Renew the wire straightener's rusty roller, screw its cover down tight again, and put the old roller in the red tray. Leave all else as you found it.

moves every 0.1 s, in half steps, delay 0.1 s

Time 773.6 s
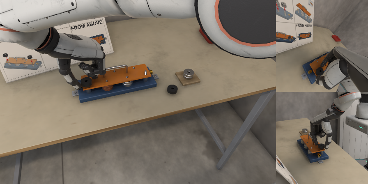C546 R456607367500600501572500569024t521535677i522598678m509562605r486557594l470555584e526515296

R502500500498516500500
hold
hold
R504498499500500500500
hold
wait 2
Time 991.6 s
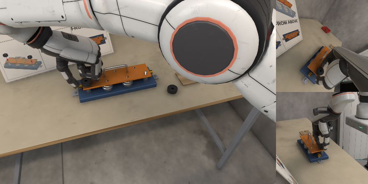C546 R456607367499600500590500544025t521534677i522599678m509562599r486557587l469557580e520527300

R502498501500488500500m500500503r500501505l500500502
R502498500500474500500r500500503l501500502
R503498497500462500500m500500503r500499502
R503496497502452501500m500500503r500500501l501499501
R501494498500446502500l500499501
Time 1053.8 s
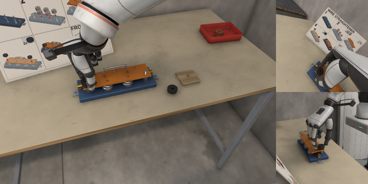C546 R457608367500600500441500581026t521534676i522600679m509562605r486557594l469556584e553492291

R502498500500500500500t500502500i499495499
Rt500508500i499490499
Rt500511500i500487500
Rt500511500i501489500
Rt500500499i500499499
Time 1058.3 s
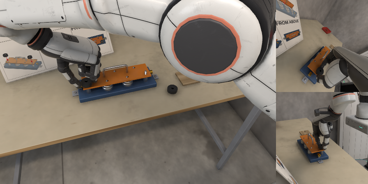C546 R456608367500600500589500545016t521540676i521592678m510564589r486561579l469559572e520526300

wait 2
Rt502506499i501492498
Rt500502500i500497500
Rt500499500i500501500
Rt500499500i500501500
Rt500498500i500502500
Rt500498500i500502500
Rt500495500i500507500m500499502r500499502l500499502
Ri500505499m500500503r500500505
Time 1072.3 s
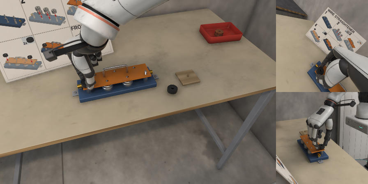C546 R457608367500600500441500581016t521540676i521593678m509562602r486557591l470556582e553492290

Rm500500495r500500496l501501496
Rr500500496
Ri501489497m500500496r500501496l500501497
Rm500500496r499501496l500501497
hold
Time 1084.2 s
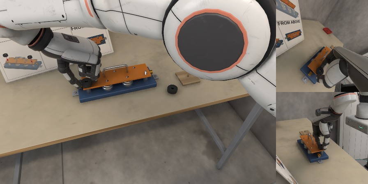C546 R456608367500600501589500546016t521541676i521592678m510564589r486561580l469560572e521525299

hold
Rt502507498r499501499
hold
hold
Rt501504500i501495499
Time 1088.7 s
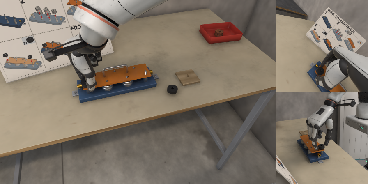C546 R457608367500600500441500581024t521535676i522599678m509561605r486557594l470555585e553492290

Rt500500499i500498499
R504498499t501502499i501495498m500500499r500500498l500500499
Rt501506498i501492497m500500496r500500496l501500496
Rt501508498i501490497r500500496l501501496
Rm500500495r500500496l501501496
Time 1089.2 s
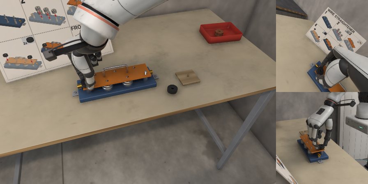C546 R457608367500600500442500581016t522540677i522593678m509562604r486557592l470555583e553492290

Rt500509498i501489497m500500495r500500496l501501496
Rr500500496
Rm500500496r500501496l500501497
Rm500500496r500501496l500501497
hold
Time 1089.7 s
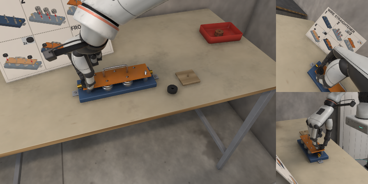C546 R457608367500600500442500581015t522541676i521593678m509562597r486557586l470557578e553492290

Rm500500496r500501496l500501497
R503496497500504500500
R503496497500512500500m500501497r499502498l500501498
R503498497500520500500
R503498497500528500500t501508498m500502498r499502499l500501499
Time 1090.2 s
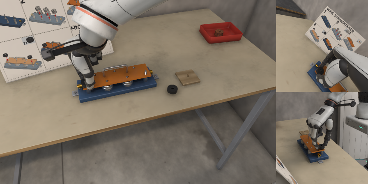C546 R457608367500600500445500583015t521541676i521593678m509562591r486559581l469558573e553492290

R504496499500532500500
R504496499500536500500
R502496500502536500500
R502496500502536500500
R502496500500536498500
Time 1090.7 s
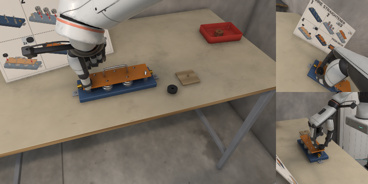C546 R457608367499600500472500596016t521541676i521593678m509564589r486560580l469560572e549494289

R504496499500536498500
R503496497502536500500
R503496497502536500500
R501496498500536498500
R502496500500534498500
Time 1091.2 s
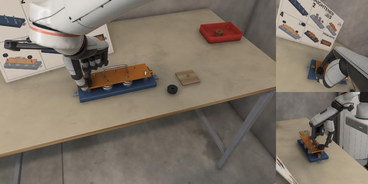C546 R457608367499600500506500600016t521541676i521593678m509564589r486560580l469560572e542498289

R502498500500534498500
R501498498500534498500
R501496498500536500500
R504496499500536500500
R504498499500534498500
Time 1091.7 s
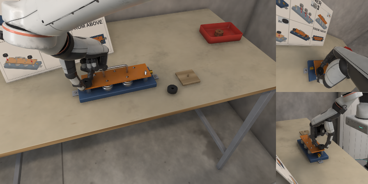C546 R456608367499600500538500592016t521541676i521593678m509564589r486560580l469560572e535504291

R502498500500534498500
R502498500500534500500
R503498497500536500500
R504496499500536498500
R502496500498534499500
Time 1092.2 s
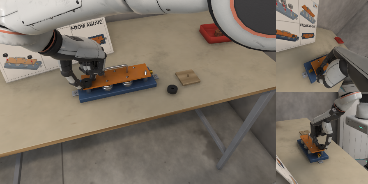C546 R456608367499600501567500575016t521541676i521592678m509564589r486560580l469560572e527513295

R502496500498534500500
R504498499500534500500
R501498498500528500500
R501498498500522500500
R503498497500516500500
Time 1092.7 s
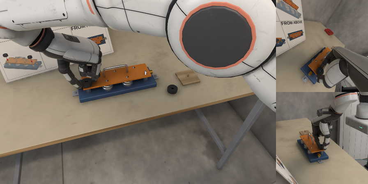C546 R456608367500600500586500550016t520541676i521592678m509564589r486560580l469560572e521524299

hold
R504496499498502500500
hold
hold
hold
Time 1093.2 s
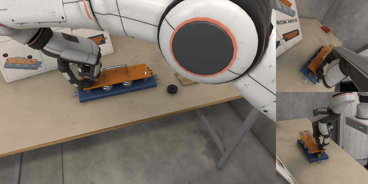C546 R456608367500600500590500544016t521541676i521592678m509564589r486560580l469560572e520527301

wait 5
Rt501506499i501494499
Rt500501500i500499500
Rt500499500i500501500
R501498498t500499500i500501500
Rt500498500i500502500
Rt500497500i500502500
Rt500495500i500505500m500498504r500499502l501498503
Rm500498510r501496505l501497504
Rm500497511r500498508l501497508
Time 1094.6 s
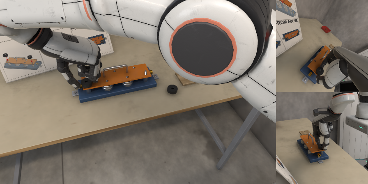C546 R456608367500600500590500544023t521536676i521596678m509564590r486560580l469559573e520527300

Rt501499500m500500509r500499506l500500505
Rm500500503r500500504l500499504
R504498499500494500500m500500503r500500503l500500502
R504498499500486500500m499500503r500500503l501500502
R504496499500476500500r500500503l501500502
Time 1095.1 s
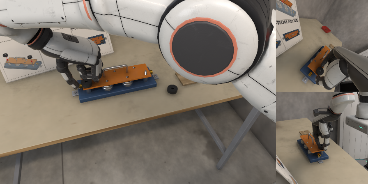C546 R456608367500600500589500545026t521534676i522600678m509561601r486557589l469556581e520527300

R502496500500466500500m500501503r500500503l501500502
R502496500502460500500m500501502l500500502
R503496497502456501500l500499502
R503496497500454502500r500500501
R503496497500456502500
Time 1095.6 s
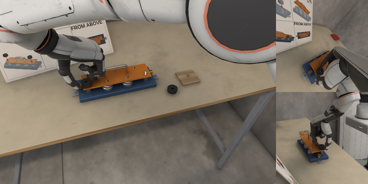C546 R456608367500600500570500572026t521534676i522600678m509562605r486557593l469556584e526515296

R501496498500456502500l501500500
R501496498500454502500
R504496499500454502500
R504496499500454500500
R504496499502454501500
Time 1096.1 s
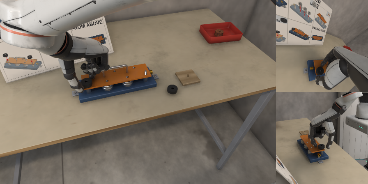C546 R456608367500600499537501593026t521534676i522600678m509562605r486557594l470555585e536504291

R502496500500454502500
R504496499500454502500
R502494501500454502500
R502496501500454502500
R502496501500454502500
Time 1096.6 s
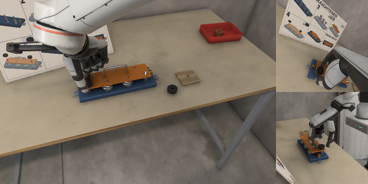C546 R457608367501600500490500599026t521534676i522600678m509562605r486557594l470555585e545496289

R504496499500456502500
R504496499499458502500
R504496499499460502500
R504496501499468502500
R502496501500480502500
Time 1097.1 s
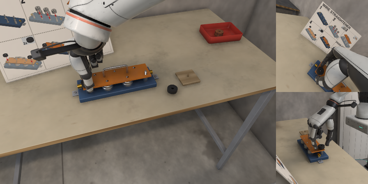C546 R457608366501600500450501587026t521534676i522600678m509562605r486557594l470555585e552493290

R502498501500488502500
hold
hold
hold
Rt500504500i500495500
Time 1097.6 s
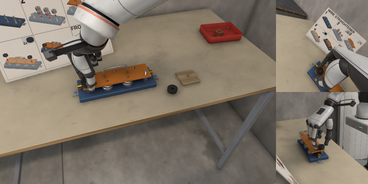C546 R457608367500600500441500581026t521534676i522600678m509562605r486557594l470555585e553492290

Rt500509500i500490500
Rt500511500i500488500
Rt500510500i501489500
Rt500500499i500497498
Rt501504498i501493497m500500497r500500497l500501497
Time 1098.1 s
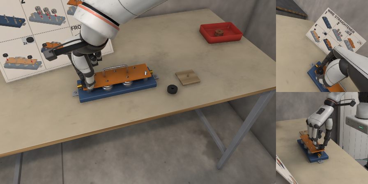C546 R457608367500600500441500581016t521540677i521593679m509562605r486557594l470555585e553492290

Rt501508497i501490496m500499495r500500496l501500496
Rm500500495r500500496l501501496
Ri501490498m500500495r500500496l501501496
Rm500500496r500500496l501501496
Rm500500496r500500496
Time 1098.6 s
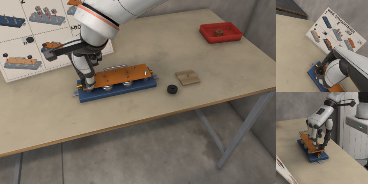C546 R457608367500600500441500581016t522540676i522593678m509562599r486557588l470557579e553492290

Rm500500496r500501496l500501497
Ri501489497m500500496r500501496l500501497
Rm500500496r499501496l500501497
R502496500500504500500m500500496r499501497l500501497
R502496500500512500500
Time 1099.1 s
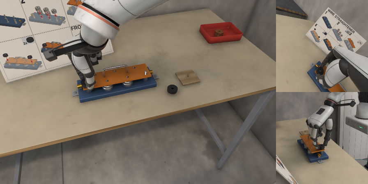C546 R457608367500600500441500581016t522540676i521593678m509562592r486558582l470558574e553492290

R503496497500520500500m500501497r500502498l499501499
R503496497500526500500
R502498500500530500500
R502498500500534500500m500501500r499502499
R503496497500536500500
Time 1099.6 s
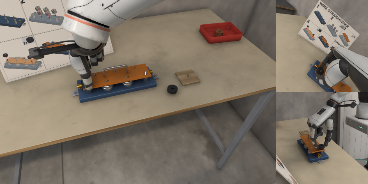C546 R457608367500600500458500591016t521540676i521593678m509563589r486560580l468559573e551493290

R503496497502536500500
R502498500501536498500
R502498500500536498500
R501498498500536498500
R503498497500534500500
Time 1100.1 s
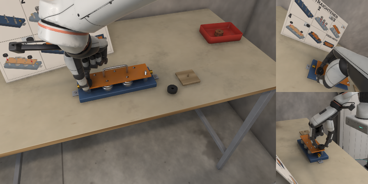C546 R457608367499600500494500600017t520540676i521592678m509564589r485561579l468559572e545496289

R501498498500534500500
R501498498500536498500
R501498498500536498500
R503498497500534498500
R503498497500534498500
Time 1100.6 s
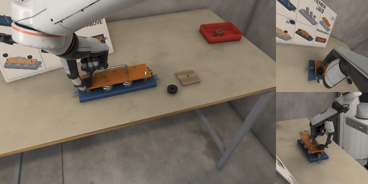C546 R456608367499600500524500597016t520540676i521592678m509564589r485561579l468559572e538501290

R501498498500536498500
R501498498500536500500t503508498i501491498
R503498497500536500500
R503498497500536498500
R502498500500536498500
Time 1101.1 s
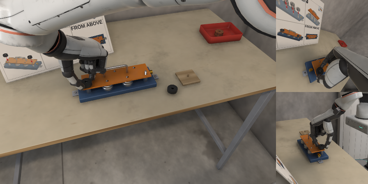C546 R456608367499600500557500582016t520541676i522592678m509564589r485561579l468559573e531509293

R502498500500536500500
R504498499498536500500t505508499
R504498499498536500500
R502498500500532500500
R500498500500520498500
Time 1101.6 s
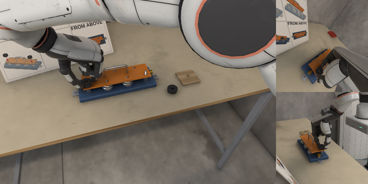C546 R456608367499600500579500561016t519541676i522592678m509564589r485561579l468559573e524519297

R500498502500512498500
R502498501500510500500t508508498
R502498500500500500500
hold
hold
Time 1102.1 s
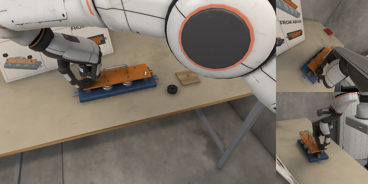C546 R456608367500600500586500551016t519541676i522592678m509564589r485561579l468559573e521524299

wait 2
Ri501492498
Rt503504499i500496499
Rt500499500i500501500
hold
Rt500498500i500501500
Rt500498500i500502500
Rt500497500i500503500
Rt501496500i500505500m500501504r500500504l500500503
Rt502496501m500497510r500499506l501497507
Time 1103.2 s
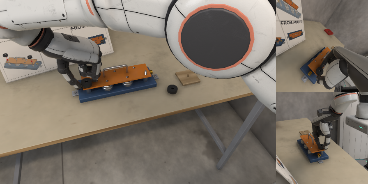C546 R456608367500600500585500552021t519538676i521595678m509564589r485561579l468559573e521524299

Rm500497511r501495507l502495506
Rm500499510r500497508l502498506
R504496499500498500500m499501506r500501505l500501504
R503498497500494500500t501500500m499500503r500501505l500501504
R501498498500486500500m500500502
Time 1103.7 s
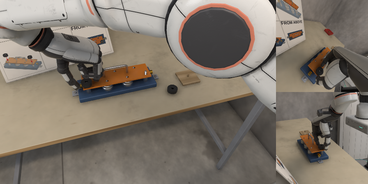C546 R456608367500600500585500553026t520534677i522600678m509562603r486558590l469556581e521523299

R502498500500480502500m500500502
R502496501500474502500r500499501l501499501
R504498501500468500500r500499501
R502498500500466500500
R502496500500464502500
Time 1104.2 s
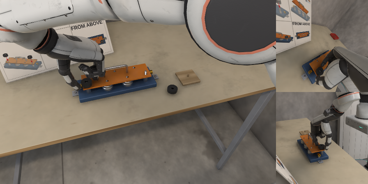C546 R456608367500600500575500567026t521534677i522600678m509561605r486558593l470555584e525516296

R502496500502466501500
R504496499502466501500
R504498499500466502500
R504496501500464502500
R502496501500468502500
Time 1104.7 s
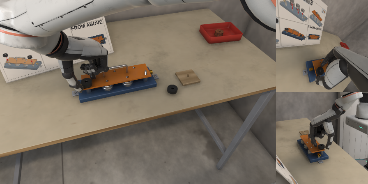C546 R456608367500600500545500589026t521534677i522600678m509561605r486557594l470555585e533507292

R502496500500472502500
R504496499500478500500
R504496499500486500500
R502498500500494502500
R502498500
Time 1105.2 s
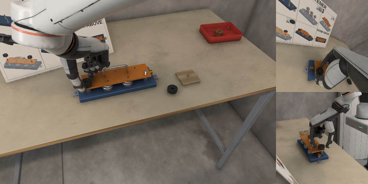C546 R457608367500600500523500597026t521534677i522600678m509561605r486557594l470555585e538501291

hold
Rt500501500
Rt500507500i500494500
Rt500512500i500489500
Rt500512500i500488500
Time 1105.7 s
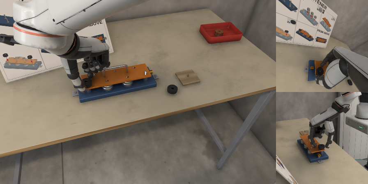C546 R457608367499600500522500598023t521536677i522599678m509561605r486557594l470555585e538501290

Rt500501500i500499500
Rt501509497i501493497m500500498r500500498l500501499
Rt502520493i503482493m500500495r500500496l501501496
Rt503530490i504474491r500500496
Rm500500495r500500496l501501496
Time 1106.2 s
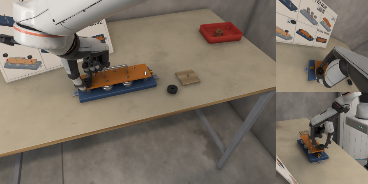C546 R457608367499600500522500598015t521540676i522591677m509562602r486557591l470556582e538501291

Rt503530490i503474491m500500496r500500496l501501496
Rm500500496r500501496
Ri504474491m500500496r500501496l500501497
Rm500500496r500501496l500501497
Rm500500496r499501496l500501497
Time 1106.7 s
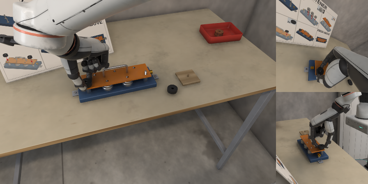C546 R456608367499600500522500598014t521541676i522591677m509562595r486558585l470558576e538501290

Rm500500496r499501496l500501497
hold
R504496501500504500500m500501497r500502498l500501498
R504496501500508500500
R504496501500510500500
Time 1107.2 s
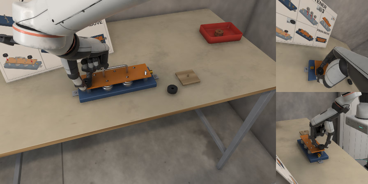C546 R457608367499600500524500597014t521541676i522591677m509563590r486560580l469559573e538501291

R504496501502512500500
R504496501502512500500
R504496501500512500500
R504496501500514500500t506530490m500501500r499501499
R504496501500514500500
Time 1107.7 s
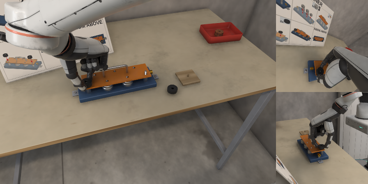C546 R456608367499600500533500594015t518541676i523591677m509563589r486560580l469560572e536503291

R504496501500514500500
R504496501500514500500t509530491
R504494499500514500500
R504494499500512500500
R504496499500514500500
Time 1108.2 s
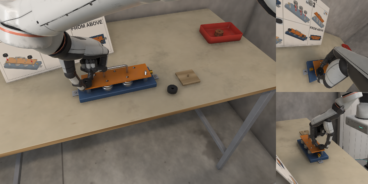C546 R456608367499600500543500590015t518541676i523591677m509564589r485561579l469560572e534506292

R504496499500514500500
R504496501500512498500t510531490i503475492
R504496501500508498500
R504496499500506500500
R504496499500506500500
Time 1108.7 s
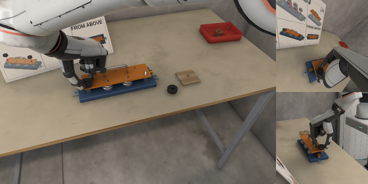C546 R456608367500600500551500586015t518541676i523591677m509564589r485561579l469560572e531508293

R504496499500506500500
R502496500500506500500
R502496500500506500500
R504496499500506500500t512531490
hold
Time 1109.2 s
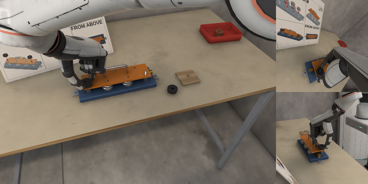C546 R456608367500600500555500584015t518541676i523591678m509564589r485561579l469560572e530509293

R502496501500506500500
hold
R502496500500506500500
R504496499500508502500
hold
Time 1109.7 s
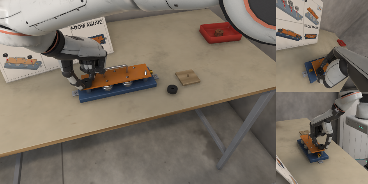C546 R456608367500600500557500582016t518541676i523591678m509564589r485561579l469560572e530510294

R504496501500506500500
R502496500500506500500t513531490
R502496500500506500500
R504496499500506500500
R502496500500508500500
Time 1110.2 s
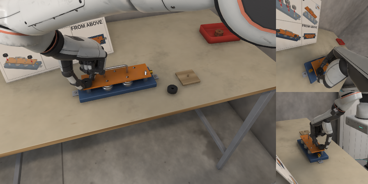C546 R456608367500600501560500580016t519540676i523591678m509564589r485561579l469560572e529511294

hold
R502496500500506500500
R504496499500506500500
R504496499500506500500t514531490
R502496500500508500500
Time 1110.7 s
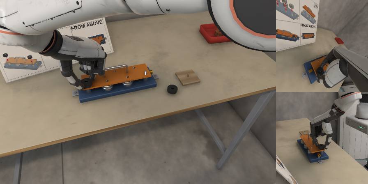C546 R456608367500600501563500578016t519540676i523591678m509564589r485561579l469560572e528512294

hold
R502496501500506502500
R502496501500506502500
R500496502500506500500
R500498502500506500500t514532490i503476492
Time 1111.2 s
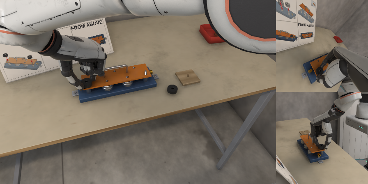C546 R457608367500600501566500575015t520540676i522591677m509564589r485561579l469560572e528513295

R500498502500506500500
R500498502500508500500
R501498504500510500500
R501498504500510502500
R501498504500508502500
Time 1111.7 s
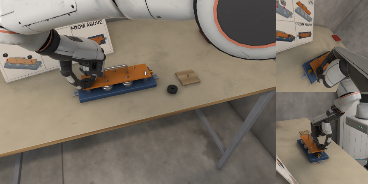C546 R457608367500600500571500571015t520541676i522591677m509564589r485561579l469560572e526515295

R501496504500506500500
R501496504500506500500
R501498504500506500500
R502498501500506500500t508530490
R502498501500508500500
